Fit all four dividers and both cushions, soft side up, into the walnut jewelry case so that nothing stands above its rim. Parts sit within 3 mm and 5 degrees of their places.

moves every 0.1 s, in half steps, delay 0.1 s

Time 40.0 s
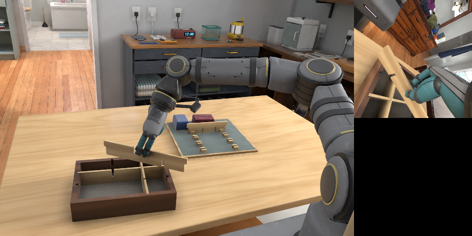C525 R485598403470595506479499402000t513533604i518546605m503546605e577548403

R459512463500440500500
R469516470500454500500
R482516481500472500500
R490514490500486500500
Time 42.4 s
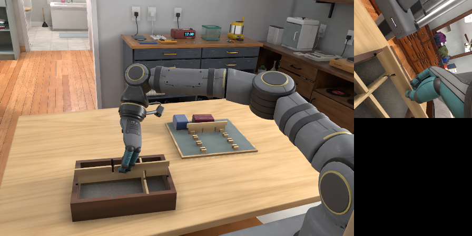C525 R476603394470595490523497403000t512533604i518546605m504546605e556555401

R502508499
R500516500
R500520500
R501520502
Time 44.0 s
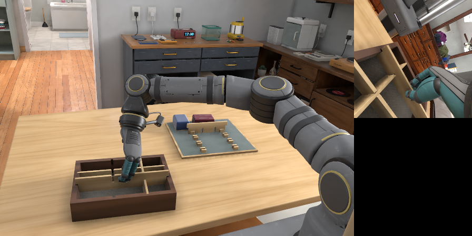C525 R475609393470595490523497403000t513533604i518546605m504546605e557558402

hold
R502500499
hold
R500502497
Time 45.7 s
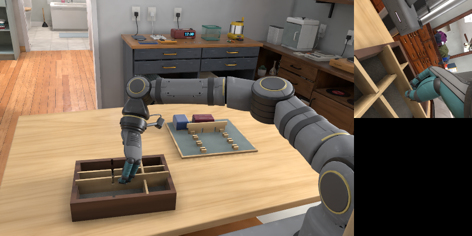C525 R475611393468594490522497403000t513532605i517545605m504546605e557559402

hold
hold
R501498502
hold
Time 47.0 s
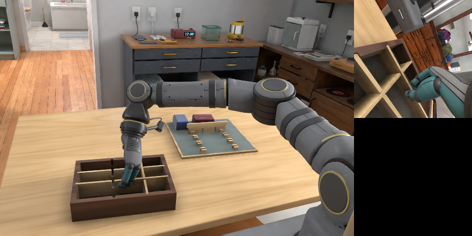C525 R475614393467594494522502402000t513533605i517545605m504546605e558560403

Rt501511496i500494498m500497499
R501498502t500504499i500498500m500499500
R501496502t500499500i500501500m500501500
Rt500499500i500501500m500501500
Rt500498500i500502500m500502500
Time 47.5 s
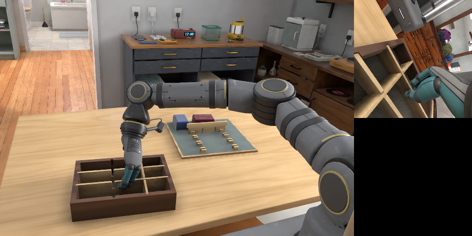C525 R475614393467594494522502402002t513532605i518546606m504546605e558560403

Rt500498500i500502500m500503500
Rt500494500i500506500m500506500
Rt500494500i500506500m500506500
hold
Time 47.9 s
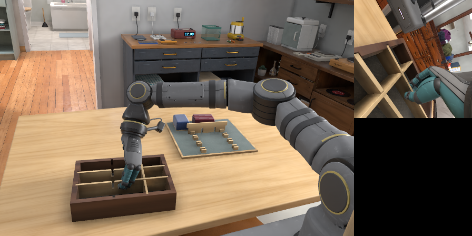C525 R475614393467594494522502402008t513529605i517549605m504550605e558560403

Ri500503500
hold
R502494499
R502484499
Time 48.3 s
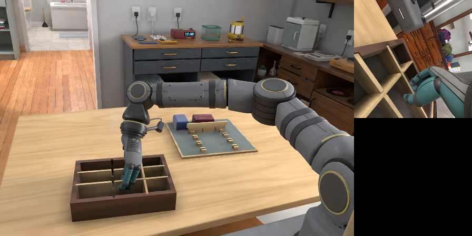C525 R475614393467594494522502402017t512524605i518554605m504554605e558560403

R502470503500504500500
R508462511500512497500
R516458526500524497500
R526460540499540496500
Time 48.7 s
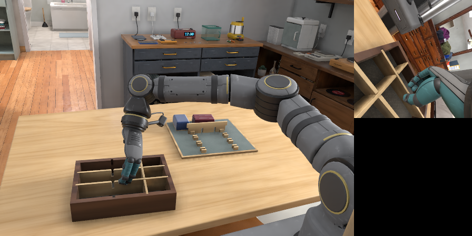C525 R476609394468595496518502402017t512524605i518554605m504554605e559558403

R535466554499556496500
R545472564500568493500
R552478571497576492500
R554482574496578491500
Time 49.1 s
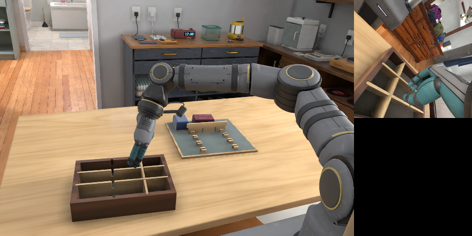C525 R482603405472596507482502402017t512524605i518554605m504554605e570551403

R556484576494580492500
R552484578495580493500m499500500e568466482
R554486580495580493500
R552488581494578495500
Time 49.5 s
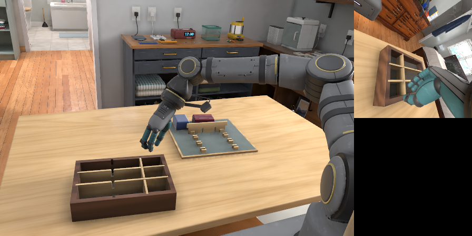C525 R492600419482597516437501422017t512524605i518554605m504554605e584544401

R551492579492578496500
R551494576492580496500
R551496576493580497500
R552498578493580497500
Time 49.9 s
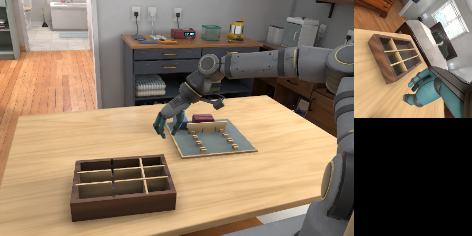C525 R502599433494598517408501462018t512524605i518554605m503554605e592538396

R551500579492578499500
R552502581491580501500
R552504581491580501500
R554508580492580503500
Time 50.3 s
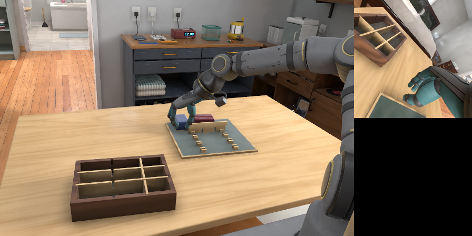C525 R512599448502599512401500511018t512524605i518554605m503554605e593531391

R554508580494578502500
R554510580495578503500
R552512578493580505500
R552514578495580506500
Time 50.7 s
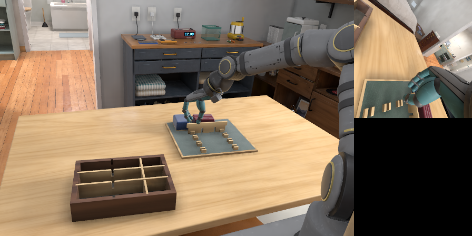C525 R520601460504600506414500552018t512524605i518554605m503554605e588526388

R551514576495578506500
R549514573496574505500
R544514567498568504500
R535512554501554504500
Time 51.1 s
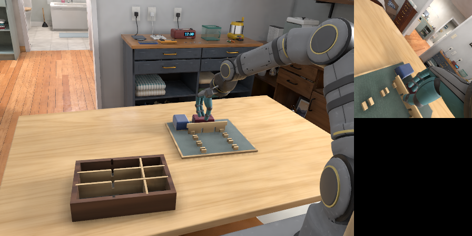C525 R530604474501600500449501586018t512524605i518554605m503554605e578525389

R525510539501538502500
R514506520501520502500
hold
R501500502500502500500
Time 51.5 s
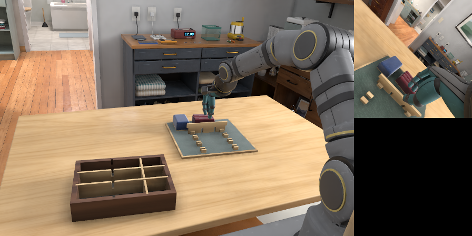C525 R535605482499600500474500597018t512524605i518554605m503554605e572527390

R500500500
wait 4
R500500500
hold
hold
R503512498
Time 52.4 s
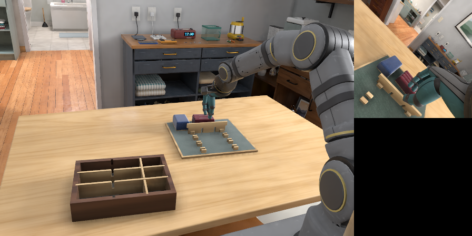C525 R535606482499600500475500597018t512524605i518554605m503554605e571527390

R505524497
R508538497
R506542498t500504500i500497500m500497500
R504540499t500507500i500495500m500495500
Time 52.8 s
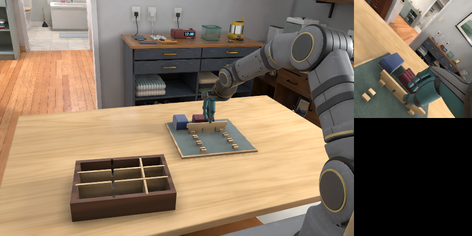C525 R536610481499600500475500597017t512524605i518554605m503554605e571528391

R503530498i500495500m500495500
R503518498t500506500i500495500m500494500
R503508500t500506500i500495500m500494500
Rt500506500i500494500m500494500
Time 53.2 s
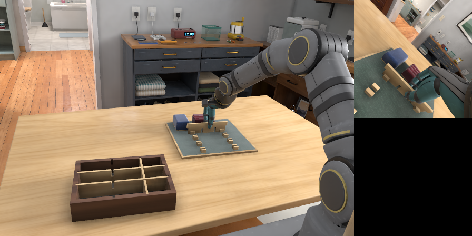C525 R536615481499600500474500597004t513531605i518549606m503548606e570530392

Rt500501499i500494499m500499499
Rt500506498i500497499m501498499
R500500500t501512496i500495498m501496498
R500494500t502517494i499493497m501495498
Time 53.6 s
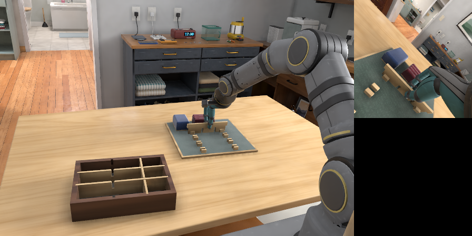C525 R536616481499600500475500597002t513532605i518546606m503546606e570530392

R502488499i499492496m500494497
R502476499t502516494i499491496
R500466500m500493497
R500452500e513484491
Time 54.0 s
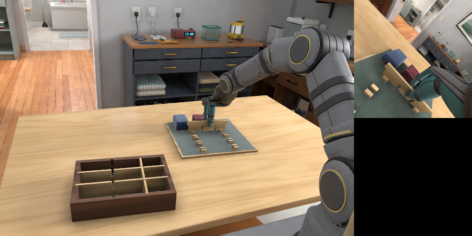C525 R536613481499600500475500597000t513533605i517546605m503546606e571529392

R500442500499500498500
R500444500
R500454500
R500472500
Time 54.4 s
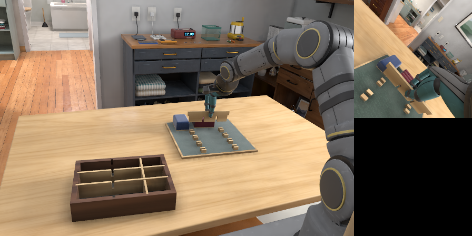C525 R536604481500600500475500597000t513533605i518546605m503546606e572526390

R501486502
hold
hold
hold
R487498482500492500500
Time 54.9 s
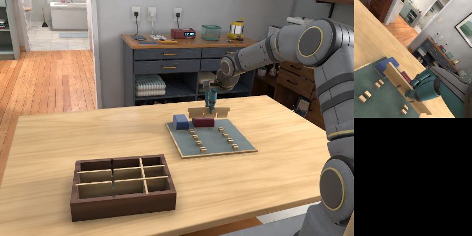C525 R536601481500600500475500597000t513533605i518546605m503545606e573525389

R472496463500480500500
R450490440500468500500
R434486424500458500500
R424484409500450500500
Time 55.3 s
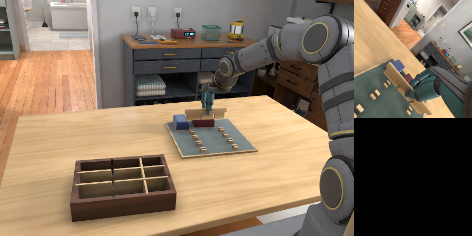C525 R532601475500600500465500594000t513533605i518546605m503545606e574523387

R418486401500444500500
R419488395500442500500
R418490394500440500500
R416492395500440500500
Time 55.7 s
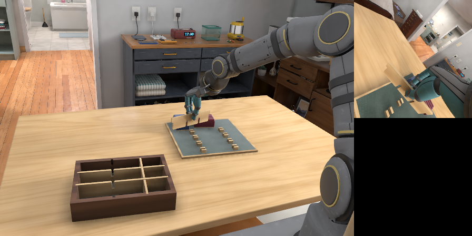C525 R518598458501600500437500577000t513533605i518546605m503545606e577518381

R412494396500440500500
R409496395498442501500
R409498391498442501500e503516518
R410500392498442501500
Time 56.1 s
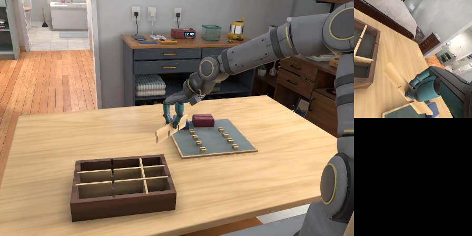C525 R502597439501600501413500549000t513533605i518546605m503545606e579517381

R411502394500440500500
R412506396500440500500
R416510398500442500500
R418512401498444501500
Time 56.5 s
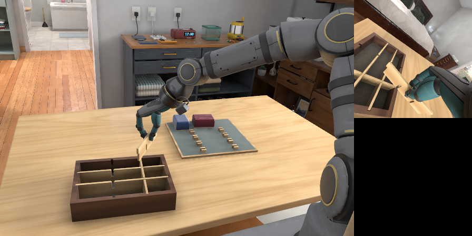C525 R486598420501600502401500515000t513533605i518546605m503545606e577521385

R425512406498448501500
R438516422498456501500t500516494
R455518439500466500500
R472516463500480500500
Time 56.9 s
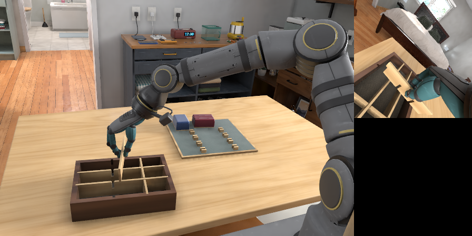C525 R472600403500600501402500482000t513533605i518546605m503545606e569528390

R486512480500490500500
R495506493
hold
hold
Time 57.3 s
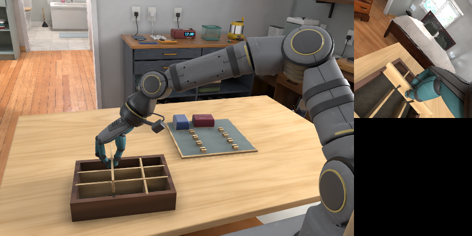C525 R468603398500600502404501473000t513533605i518546605m503545606e565530392

R501500502
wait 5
R501498502
hold
hold
hold
R503500500500500503500
R506504501
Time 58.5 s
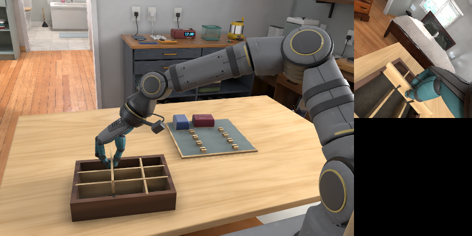C525 R468603398500600502404500473000t513533605i518546605m503545606e565530392

R506512501
R503518500498500501500
R500522500
R501522502497500500500
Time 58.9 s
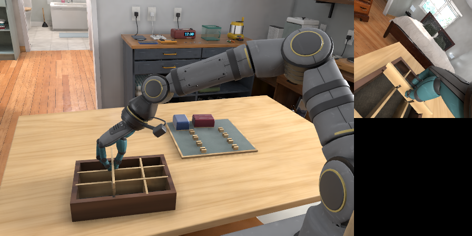C525 R468605398499600501404499473000t513533605i518546605m503545606e566531393

R501518502497500500500
R501514502496500501500
hold
R502504503
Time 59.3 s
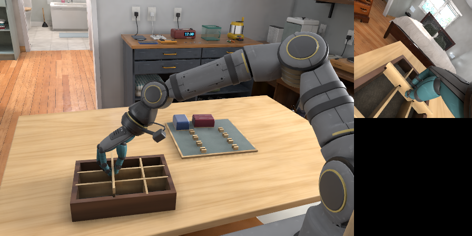C525 R468608398499600499404499473000t513533605i518546605m503545606e565533394

R501502502503500500500
hold
R500500500504500499500
R500500500503500500500
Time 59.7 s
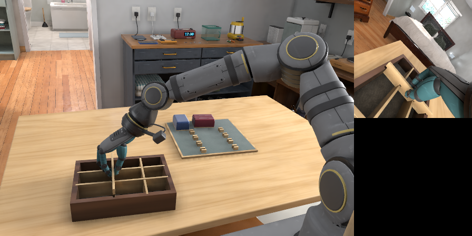C525 R468609398499600500404499473000t513533605i518546605m503545606e565534394

hold
hold
R503500500
hold
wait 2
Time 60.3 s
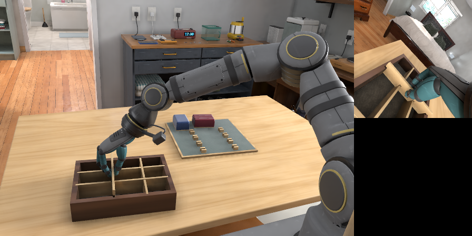C525 R468610398498600501404499473000t513533605i518546605m503546606e565533394

R503500500
R504502499
R504504499
R500504497
hold
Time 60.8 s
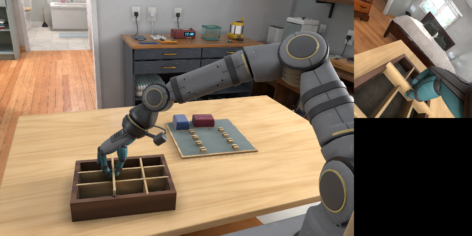C525 R468610398498600501404499473000t512533605i518546605m503546606e565533394

R497504500
hold
R497502502
hold
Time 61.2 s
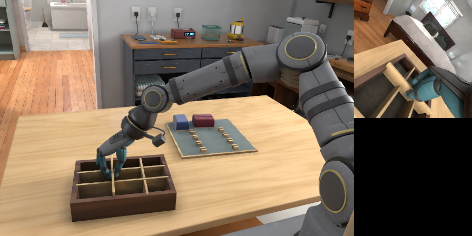C525 R468611398498600501404499473000t512533605i518546605m503546606e564534394

R501500504
R502500503
R505500504t502516494
R506502501
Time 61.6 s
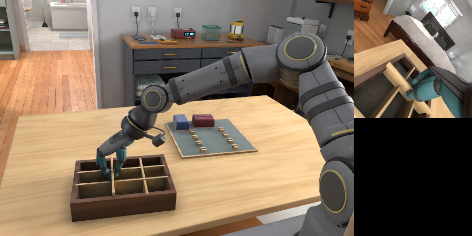C525 R468611398498600501404499473000t512533605i518546605m503546606e564534394

R506502501
R503502498
R502502499
hold
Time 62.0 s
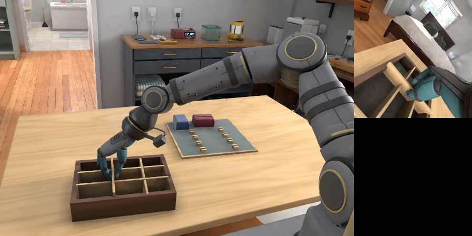C525 R468611398498600501404499473000t513534605i518546605m503546606e565534394

R500500500
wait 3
R501502502
R503508500498500501500
R503512500
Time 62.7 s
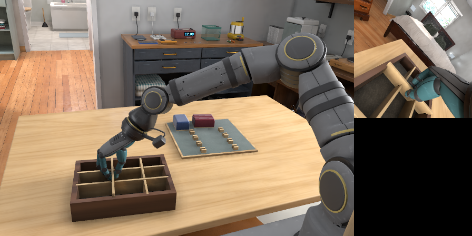C525 R468612398498600501404499473000t513533605i518546605m503546606e564534394

R503514500
R501512502
R501508502
R502504499
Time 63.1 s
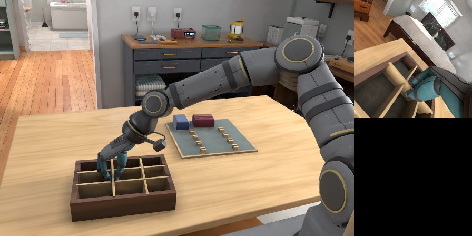C525 R468614398498600500404498473000t513533605i518546605m503546606e564535395

Rt501512496i500493497m500495497
R503498500t500504499i500498499m500498499
R501496502t500499500i500501500m500501500
Rt500499500i500501500m500501500
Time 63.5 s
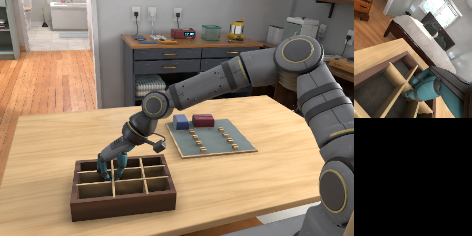C525 R468615398498600500404498473001t513533605i518547605m503546606e564535395

Rt500498500i500502500m500502500
Rt500498500i500502500m500502500
Rt500494500i500505500m500505500
Rt500493500i500507500m500507500
Rt500494499i500505500m501505499
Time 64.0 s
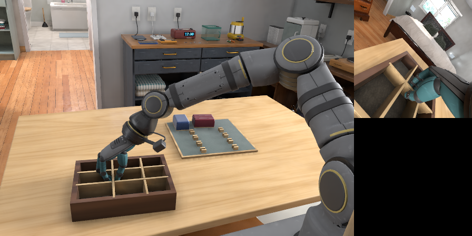C525 R468614398498600500404498473007t513530605i518550606m503549606e564535395

Ri500502500
hold
R500494500
R501484502
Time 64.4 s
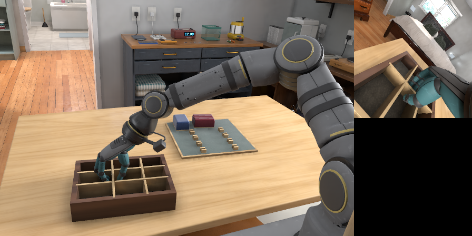C525 R468614398498600500404498473018t512524604i518554605m504554605e564535395

R503470505500502500500
R510458515500506500500
R522454531500516500500
R538456554500526500500
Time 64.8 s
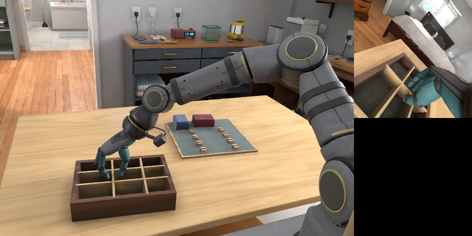C525 R469610399498600501403498474018t513524604i518554605m504554605e565533394

R552462578500538500500
R565468596499548498500
R571474609499554498500t500496500i500505500m500505500
R575478614499558498500t500490500i500510500m500511500
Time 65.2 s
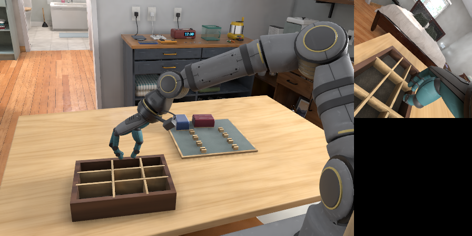C525 R477603411498600501400498495018t513524604i518554605m504554605e572527390

R574482616500558500500t500485500i500515500m500514500
R574484616500558500500t500482500i500518500m500516500
R577486617500558500500t500485500i500515500m500515500
R576490615500558500500
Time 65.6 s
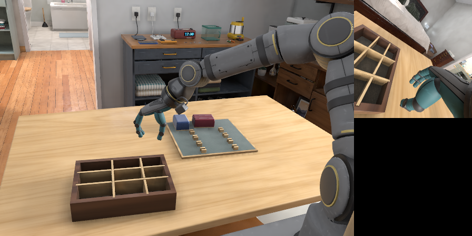C525 R490599432499600500405499531045t512510604i518569606m504568605e577522386

R577496617500558500500m500505500
R577502617500558500500e489506508
R578508619499558498500e484514516
R577512617499558498500e479522522
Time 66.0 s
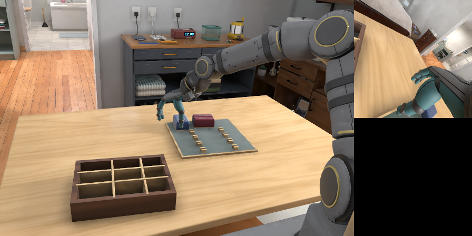C525 R504598453499600500422499563064t512501604i518578606m504578605e576522385

R577516617500558497500
R577520617502558499500
R575520614502556499500
R571522609502554499500
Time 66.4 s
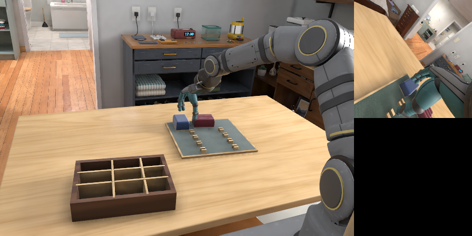C525 R518601474499600499449500586065t512501604i518578606m504578605e572527390

R563520597502548499500
R552518578502540499500
R538514554502528499500
R521508529
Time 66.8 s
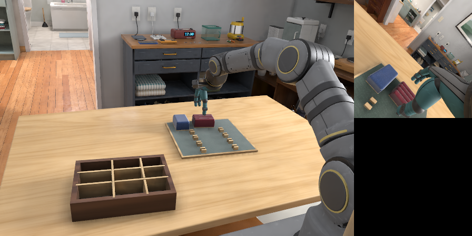C525 R530604492499600499478500598065t512501604i518578606m504578605e567537397

hold
hold
hold
hold
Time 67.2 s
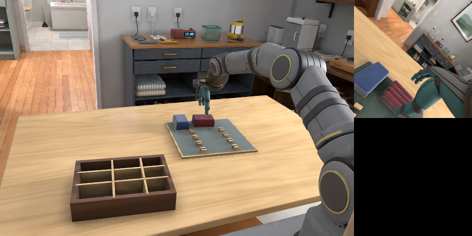C525 R532605496500600500484500599065t512501604i518578606m504578605e566541399

R503512498t500502500m500498500
R505524497t500504500i500496500m500496500
R505538497498502501500
R503542498t500502500i500501500m500499500
R500540497t500506500i500498500m500498500
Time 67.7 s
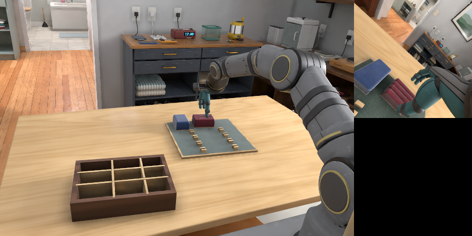C525 R533609495500600500484500599059t512504604i518575606m504575605e566541399

R499532498t500501500i500499500m500499500
R499518498
R500508500t500498500
hold
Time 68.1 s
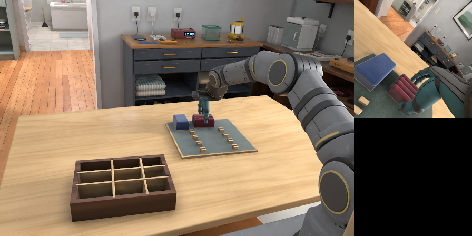C525 R533615495499600499485501599055t513506604i518574606m504574605e565543400

Rt500503500i500499500m500497500
Rt500505500i500497500m500495500
Rt500505500m500495500
Rt500505500i500496500m500495500
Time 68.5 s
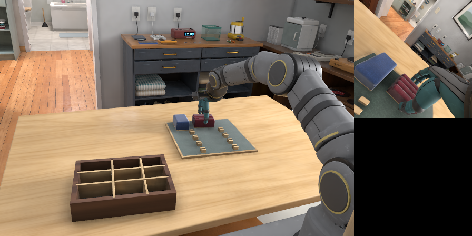C525 R533616495499600499485501599051t513508604i518573606m504570605e565544400

Rt500505500i500496500m500495500
Rt500499500i500496500m500498500
Rt500499500i500496500m499500500
R500494500i500495500m500501500
R500490500i500495500
